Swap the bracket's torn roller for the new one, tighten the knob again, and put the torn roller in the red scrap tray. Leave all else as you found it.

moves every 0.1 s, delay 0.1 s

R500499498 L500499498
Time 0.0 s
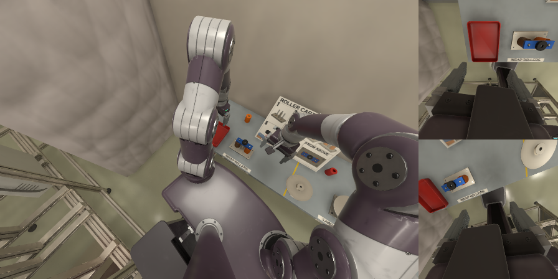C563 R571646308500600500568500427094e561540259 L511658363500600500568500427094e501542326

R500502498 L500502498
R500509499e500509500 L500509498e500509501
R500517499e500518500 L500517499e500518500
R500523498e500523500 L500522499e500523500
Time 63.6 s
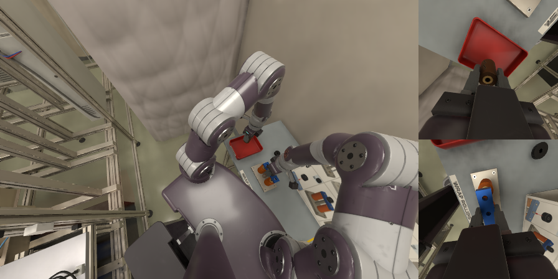C563 R577675293500600500593500536028e568554266 L555678344500600500424500435037e531558323

R499515499
R499514499
R500509499
hold
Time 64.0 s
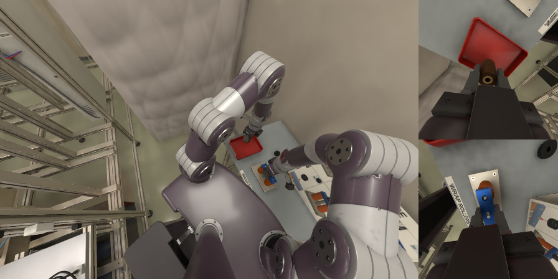C563 R577682293500600500593500536028e569559270 L555678344500600500424500435037e531558323

hold
hold
R500500498500500500526
hold
hold
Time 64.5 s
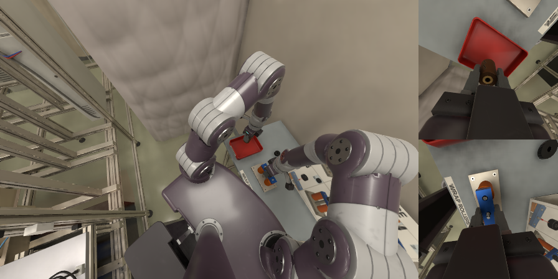C563 R577682293500600500593500536030e570559271 L555678344500600500424500435037e531558323

hold
R499499499
hold
R499497499
R500488499
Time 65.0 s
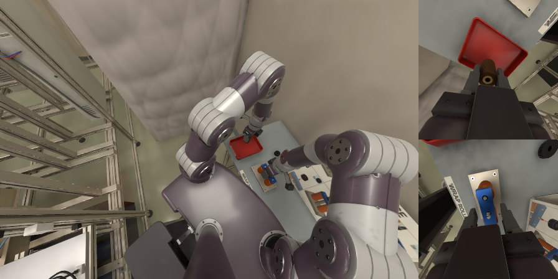C563 R577682293500600500593500536054e570559271 L555678344500600500424500435037e531558323

R500477500500499500500
R503471504500495500500
R507472509500487500504
R516482520500473500500
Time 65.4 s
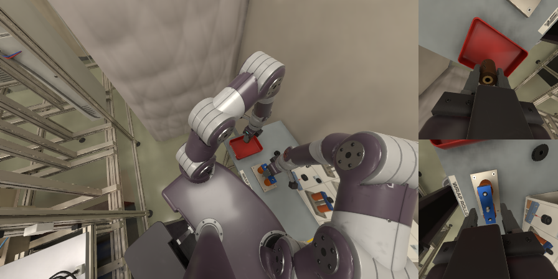C563 R578674294500600500592500539054e568553266 L555678344500600500424500435037e531558323

R523494530500460500500
R527502534499454500500
R528503535500452499500
R528503535501451499500
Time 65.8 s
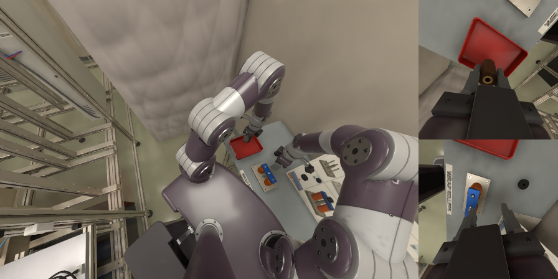C563 R587670305499600500561501580058e572555269 L555678344500600500424500435037e531558323

R527503535501451499500
R527509534501453499500
R525517532501456499500
R518530524501468500500
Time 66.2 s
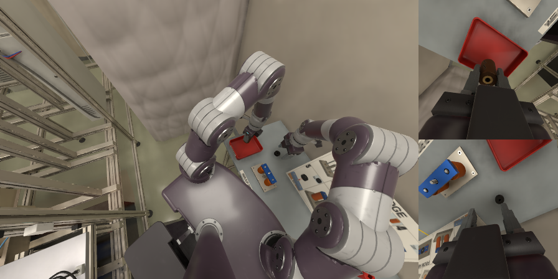C563 R598672320500600499493501600058e579565277 L555678344500600500424500435037e531558323

R510539513501482500500
R504537504501492499500
R501528500
R499515499
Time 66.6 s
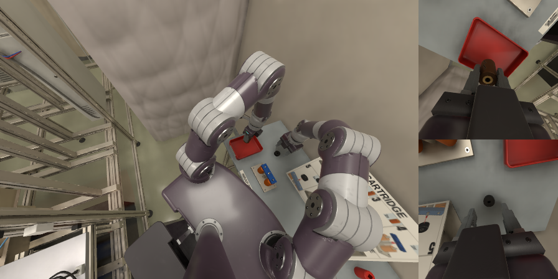C563 R604686327499600499461501592058e583579284 L555678343500600500424500435037e530558322

hold
hold
hold
hold
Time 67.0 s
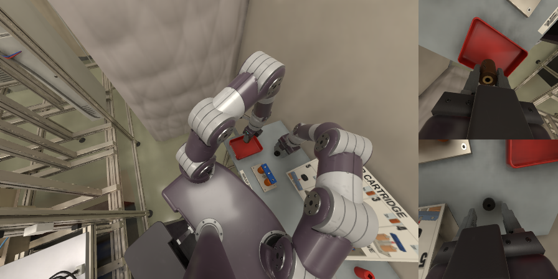C563 R604690327500600500461500592058e583582285 L555678344500600500424500435037e531558323

R499509500
R499520500
R499524500
R500520500
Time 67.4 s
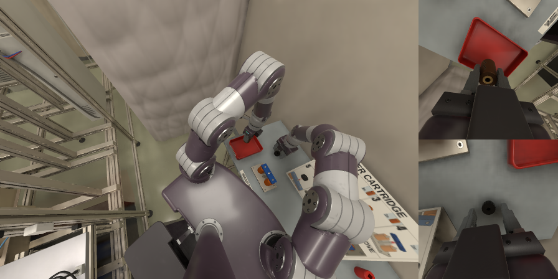C563 R604696328500600499461501592058e584586286 L555678344500600500424500435037e531558323

R500512499
hold
hold
R499498499501500500462
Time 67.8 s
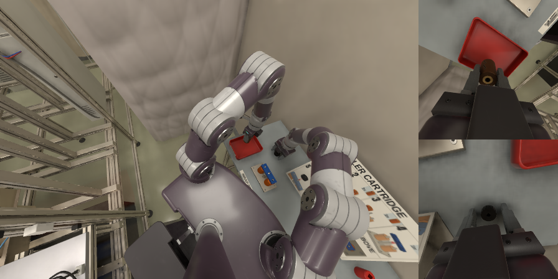C563 R604701328500600500461500592058e584590287 L555678344500600500424500435037e531558323

hold
hold
hold
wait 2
R500489499
